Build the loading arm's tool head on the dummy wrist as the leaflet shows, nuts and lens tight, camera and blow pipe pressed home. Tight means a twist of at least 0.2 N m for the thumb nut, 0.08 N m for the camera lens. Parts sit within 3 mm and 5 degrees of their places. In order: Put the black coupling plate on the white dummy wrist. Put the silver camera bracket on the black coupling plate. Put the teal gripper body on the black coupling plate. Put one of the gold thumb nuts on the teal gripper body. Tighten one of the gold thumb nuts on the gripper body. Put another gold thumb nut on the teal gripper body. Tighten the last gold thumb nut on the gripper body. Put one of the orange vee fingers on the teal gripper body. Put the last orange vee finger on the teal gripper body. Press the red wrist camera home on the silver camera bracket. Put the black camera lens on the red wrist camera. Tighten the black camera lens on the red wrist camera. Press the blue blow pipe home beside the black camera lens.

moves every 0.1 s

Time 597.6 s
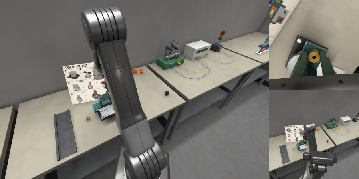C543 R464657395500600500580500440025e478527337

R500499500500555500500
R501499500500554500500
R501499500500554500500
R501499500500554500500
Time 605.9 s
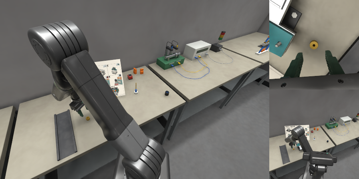C543 R417665368500600500462500407047e452532324

R501518500500481500500
R501518499500483500500
R501514499501488501500
R501507499500494500500
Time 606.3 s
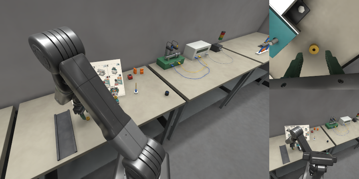C543 R417673368500600500486500401047e448537327

R501500500500498500500
R500499500
hold
hold
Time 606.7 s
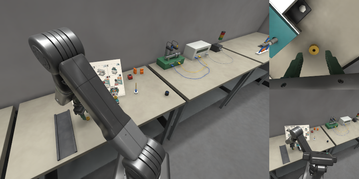C543 R417673368500600500488500401047e448537327

R501508499
R501516499500501500500
R501518499
R501514500
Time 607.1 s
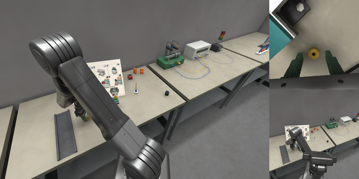C543 R417679368500600500487500401047e445540329

R501510500
R501506500
hold
R501501499
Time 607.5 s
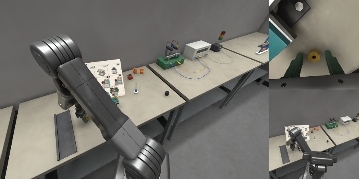C543 R417682368500600500487500401047e444542330

R501500499500500500460
R501499499500500500460
R501499499500500500460
hold
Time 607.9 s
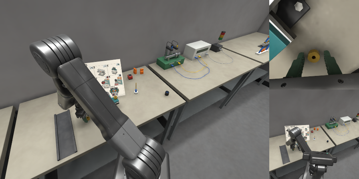C543 R417682368500600500487500401031e444542330

R501500500500500500460
R500499500500500501475
hold
R501495499
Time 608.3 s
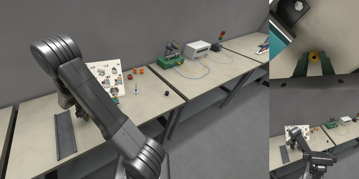C543 R417682368499600500487500401025e444542330

R501491499
R501483499
R501478500
R501484500
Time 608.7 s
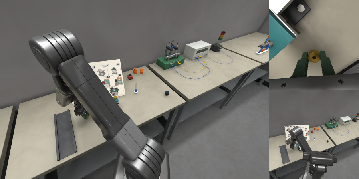C543 R417675368499600500487500401025e447538328

hold
hold
R501499499
hold
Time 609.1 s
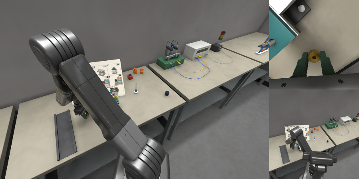C543 R417674368499600500487500401025e448538328

R502488500500499500500
R504469502500498500500
R507454503501497500500
R509449504500496500500
